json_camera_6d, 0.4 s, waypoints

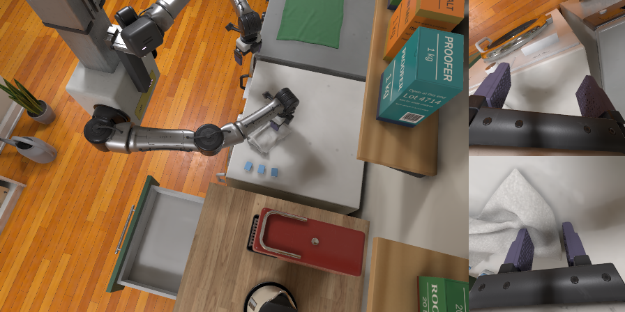R 190 -143 1278, -3 37 93, 65 -70 30, 43. L 58 -440 1285, 0 34 94, 76 -62 22, 94. Base. Camera 2036, 0 -33 -94
{"right": {"position": [0.190, -0.143, 1.278], "rotation": [-0.758, -0.613, 0.221, 0.651, -0.696, 0.304], "gripper": 0.043}, "left": {"position": [0.058, -0.440, 1.285], "rotation": [-0.655, -0.712, 0.254, 0.756, -0.617, 0.219], "gripper": 0.094}, "base": [0.000, 0.000, 0.000]}

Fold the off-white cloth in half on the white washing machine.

{"right": {"position": [0.190, -0.138, 1.293], "rotation": [-0.758, -0.613, 0.223, 0.651, -0.696, 0.303], "gripper": 0.043}, "left": {"position": [0.057, -0.440, 1.285], "rotation": [-0.655, -0.712, 0.254, 0.756, -0.617, 0.219], "gripper": 0.094}, "base": [0.000, 0.000, 0.000]}
